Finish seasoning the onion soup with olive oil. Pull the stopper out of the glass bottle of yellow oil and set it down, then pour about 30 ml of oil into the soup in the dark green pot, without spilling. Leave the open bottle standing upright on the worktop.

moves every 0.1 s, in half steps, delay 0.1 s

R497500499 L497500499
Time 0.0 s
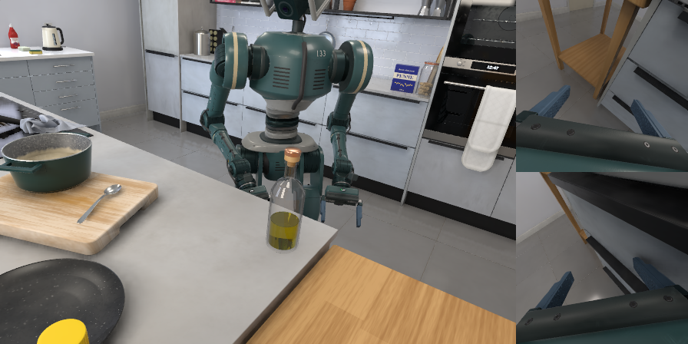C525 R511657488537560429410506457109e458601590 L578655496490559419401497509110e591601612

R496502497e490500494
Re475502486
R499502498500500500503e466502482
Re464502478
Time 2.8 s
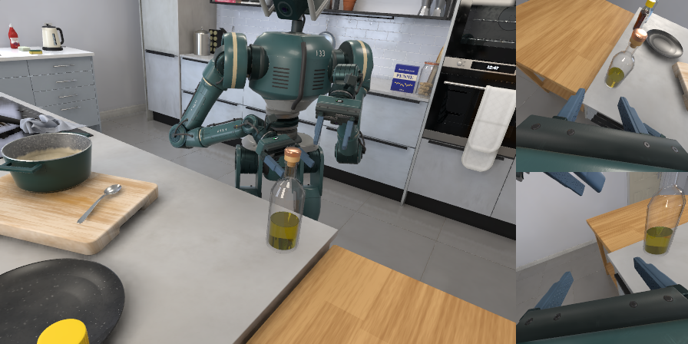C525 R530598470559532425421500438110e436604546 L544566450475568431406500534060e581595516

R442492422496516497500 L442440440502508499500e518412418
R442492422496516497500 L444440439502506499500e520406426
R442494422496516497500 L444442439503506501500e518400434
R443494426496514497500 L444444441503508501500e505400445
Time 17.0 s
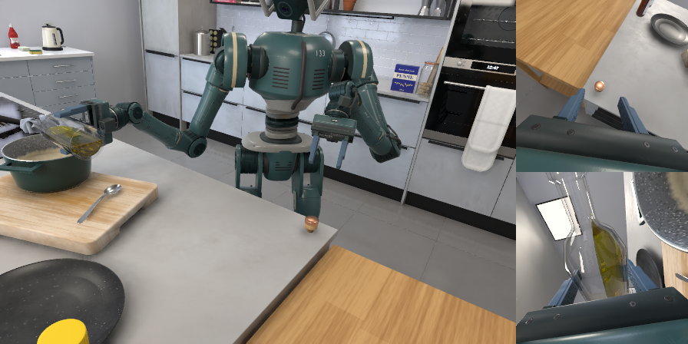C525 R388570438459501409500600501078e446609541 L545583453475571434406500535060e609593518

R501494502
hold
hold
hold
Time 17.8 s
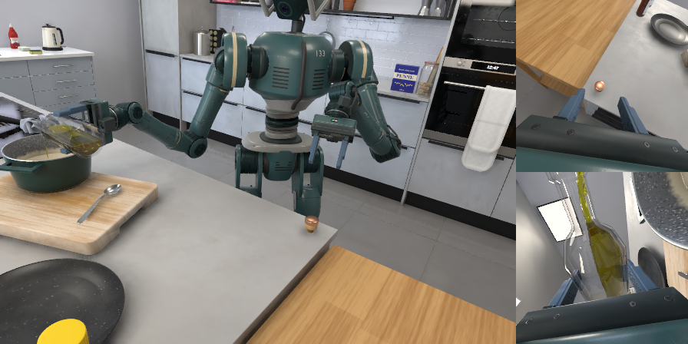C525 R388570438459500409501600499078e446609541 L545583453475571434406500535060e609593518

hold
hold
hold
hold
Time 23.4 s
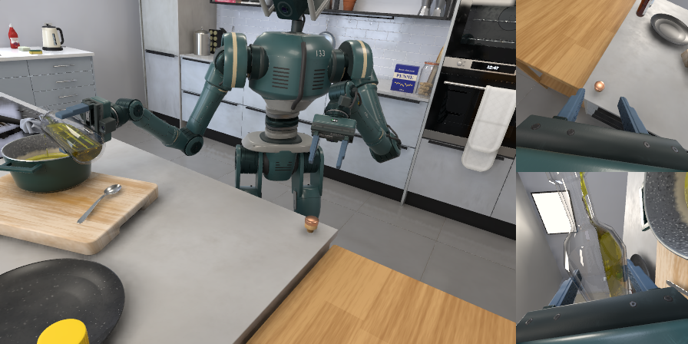C525 R389570438458507409481597516078e441607543 L545583453475571434406500535060e609593518

R538486478519498528500
R552488478517494529500
R573498480510486528500
R595504482505478527500
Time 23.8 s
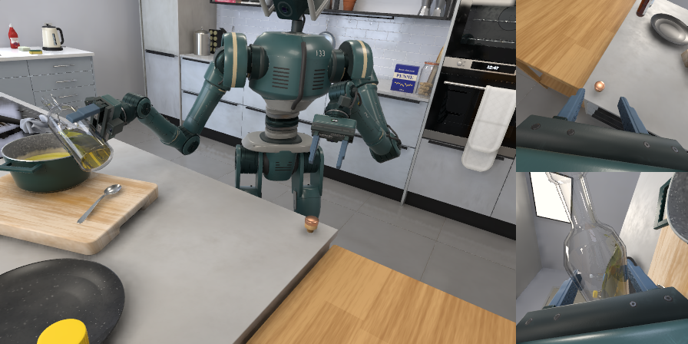C525 R398568433459511409460587529078e440606541 L545584453475571434406500535060e609593518

R604510484502474526500e500502530
R604510484500474527500e495500525
R603512485502476526500e496500518
R604512484502476526500
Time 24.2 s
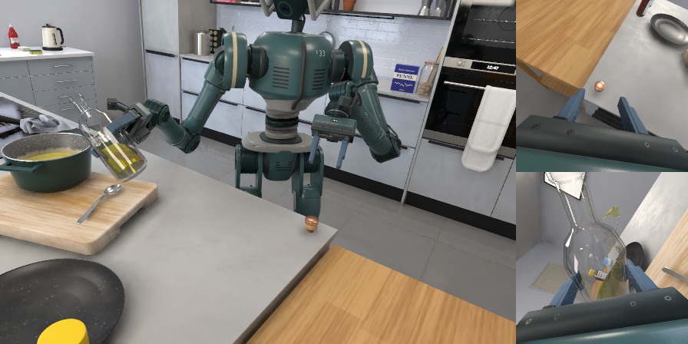C525 R420571429475506403438575521078e440606546 L545584453475571434406500535060e609593518

R604510484502474526500
R605512486502474526500
R604512487500474527500
R603512485502474526500
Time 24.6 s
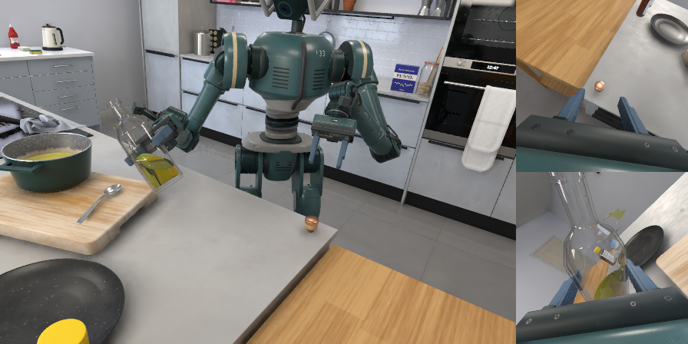C525 R443574426492505400421561509078e439606546 L545583453475571434406500535060e609593518

R603510485502476526500
R604512487502476526500
R604514487502474526500e484486465
R604514487502474526500e484484456
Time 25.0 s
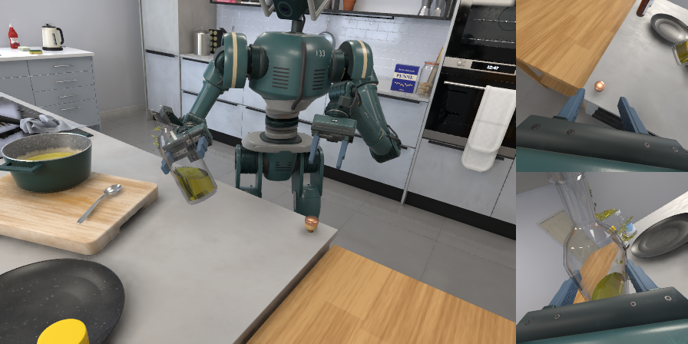C525 R466577422510508401410543495078e437604540 L545583453475571434406500535060e609593518

R604512487503476528500
R604512487503476528500
R602514488502474526500
R602516488502474526500
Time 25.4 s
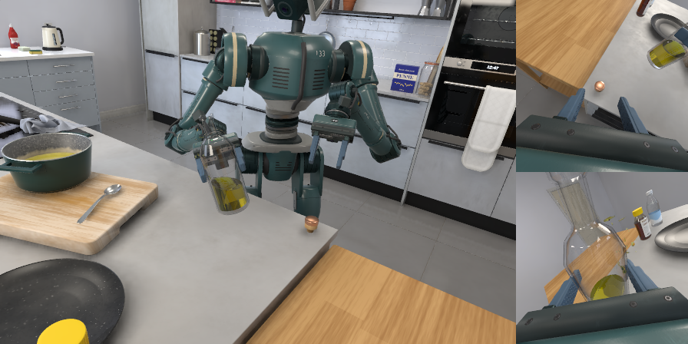C525 R489581419526514404405524478078e437602528 L545584453475571434406500535060e609593518

R603514489503474528500
R601516490502476526500
R591534489502480521500
R580550490502484517500
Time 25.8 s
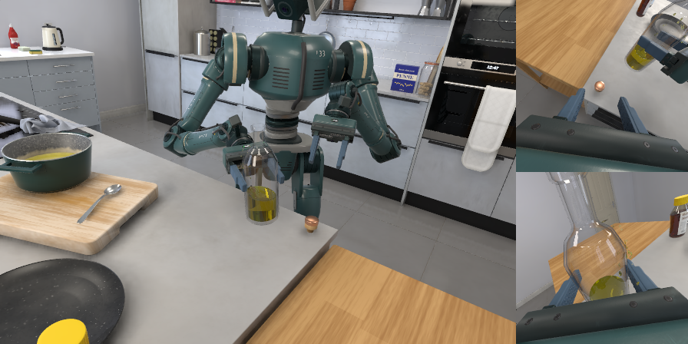C525 R513587417540523411409504460078e442599516 L545583453476571434406500535060e609593518

R555560494501490511500
R529560496
R511548499
R503530501
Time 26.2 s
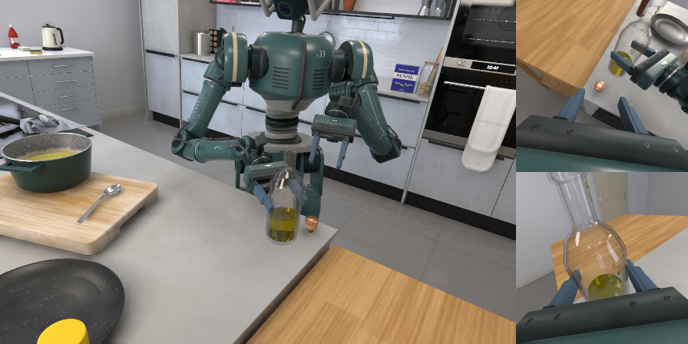C525 R521598415543525413410500456078e448603517 L545583453475571434406500535060e609593518

R500512500
R500502500503500501532
hold
hold
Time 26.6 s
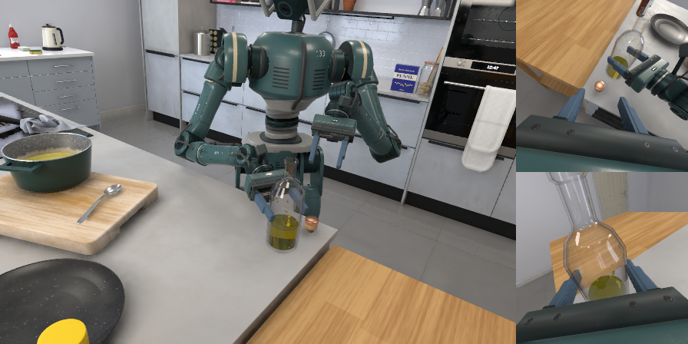C525 R521601415543526414410500455086e448603517 L545583453475571434406500535060e609593518

hold
hold
hold
R498500501
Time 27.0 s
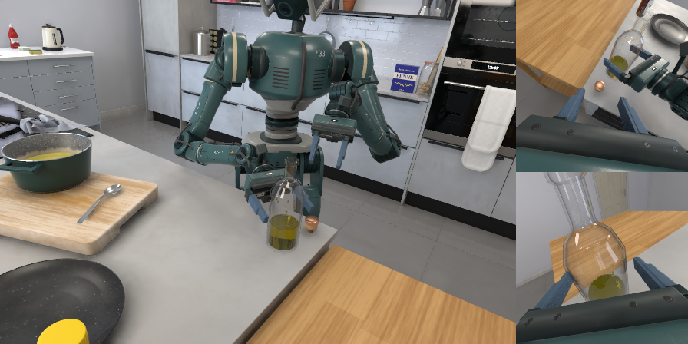C525 R521601416543526414410500455110e448603517 L545583453475571434406500535060e609593518

R495500507
R490500519
R483498536
R473496552
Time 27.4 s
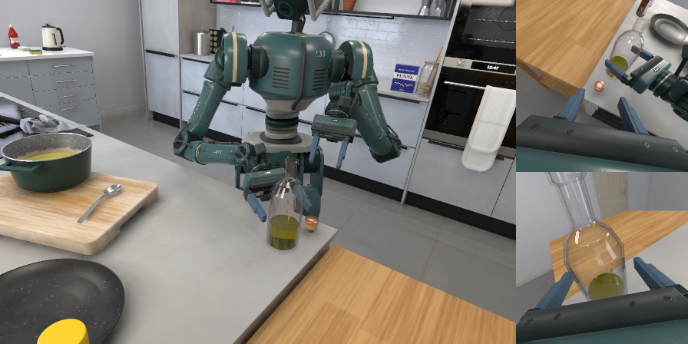C525 R520601419543526414410500455110e445603520 L545583453475571434406500535060e609593518

R464490566e453496552
R460486570e448490556
R463480562e453486552
R469478552e459484542
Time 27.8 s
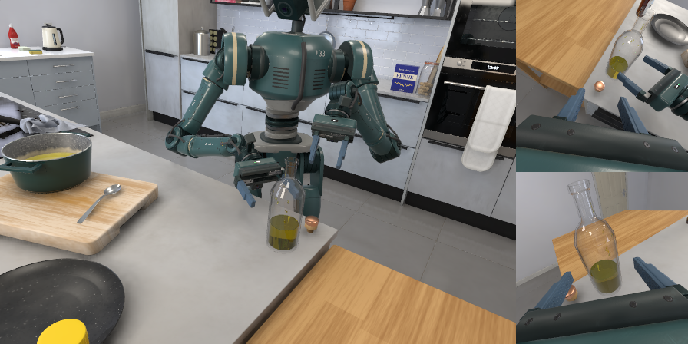C525 R512598433543526414410500455110e435601532 L545583453475571434406500535060e609593518

R476482537e469488527
R484490522e480492517
R493496508e491496509
Re499498503
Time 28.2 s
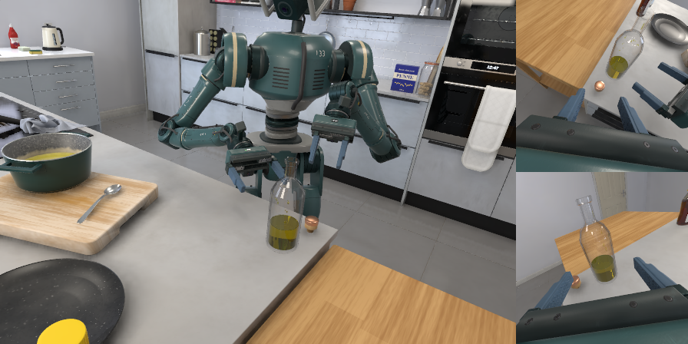C525 R507595440543526414410500455110e430599536 L545583453475571434406500535060e609593518

hold
hold
hold
hold
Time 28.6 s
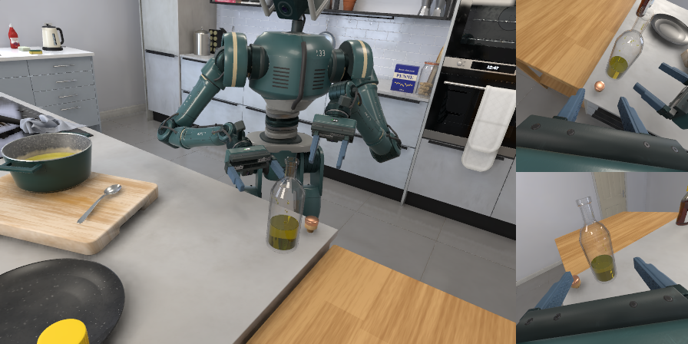C525 R507595440543526414410500456110e430599536 L545583453475571434406500535060e609593518

R500500500
hold
hold
hold
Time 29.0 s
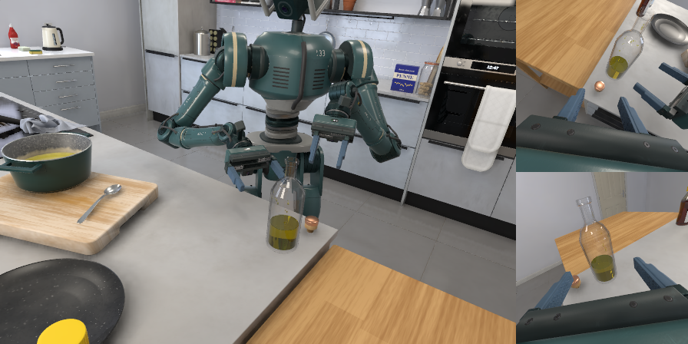C525 R507595440543526414410500456110e430599536 L545583453475571434406500535060e609593518

hold
hold
hold
hold
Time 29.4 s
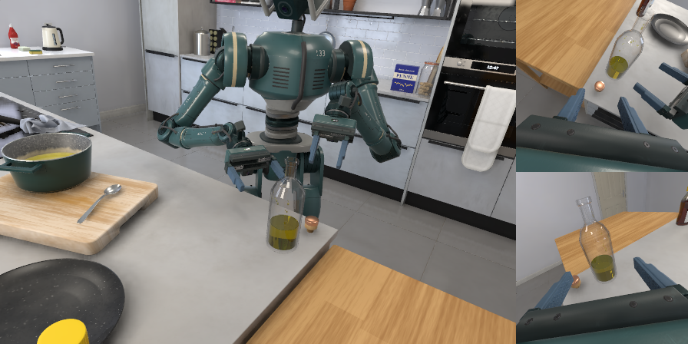C525 R507595440543526414410500456110e430599536 L545583453475571434406500535060e609593518

hold
hold
hold
hold
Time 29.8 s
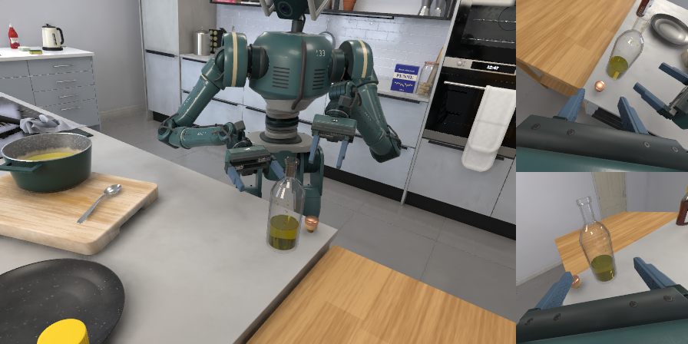C525 R507595440543526414410500456110e430599536 L545583453475571434406500535060e609593518

hold
hold
hold
